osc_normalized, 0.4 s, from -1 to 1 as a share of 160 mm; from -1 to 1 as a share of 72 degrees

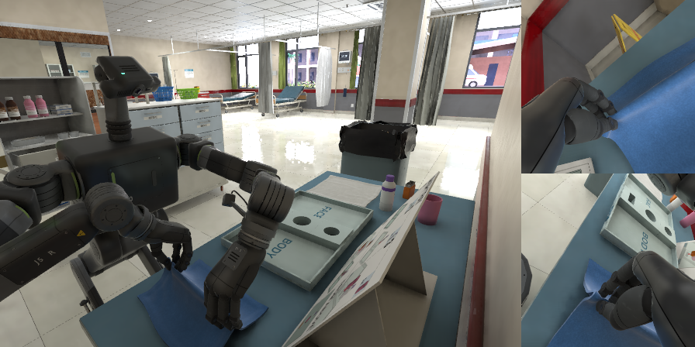R 372 -68 64, 0 0 -100, 8 100 0, 0, tips 16 36 123, 22 51 126, 2 47 125, -12 47 122, -28 49 109. L 572 -81 63, 0 0 -100, 7 100 0, 0, tips 17 -49 124, 24 -63 126, 4 -62 124, -12 -57 122, -27 -59 109. Base. Camera 862 -322 465, -61 72 -34, 77 64 -3

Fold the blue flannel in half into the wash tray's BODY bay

[0.017, 0.028, 0.093, 0.000, 0.001, 0.007, 1.00, -0.002, 0.006, 0.001, 0.000, -0.009, -0.005, 0.000, 0.000, 0.000, 0.000, 0.000, 0.000, 0.000, 0.000, 0.000, 0.022, 0.030, 0.095, 0.001, 0.001, 0.011, 1.00, 0.000, 0.000, 0.000, 0.000, 0.000, 0.000, 0.000, 0.000, 0.000, 0.000, 0.000, 0.000, 0.000, 0.000, 0.000, 0.000, 0.000, 0.000]
